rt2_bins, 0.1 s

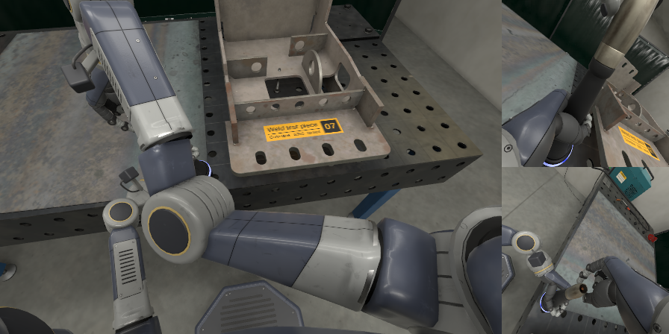R 477 170 301, 6 -31 -95, 19 94 -29, 2, tips 1 36 125, 29 60 125, 7 45 70, -10 41 62, -21 40 56. L 500 83 142, 33 -92 -22, -94 -34 0, 0, tips 15 -43 120, 21 -53 123, 4 -49 117, -13 -68 119, -27 -88 110. Head -9 56. Camera 103 -10 641, 55 -9 -83, -15 -99 0

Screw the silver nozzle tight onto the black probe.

0 128 128 128 128 128 128 224 131 126 128 125 131 128 128 128 128 128 128 128 128 128 128 128 128 128 128 128 128 255 128 128 128 128 128 128 128 128 128 128 128 128 128 128 128 128 128
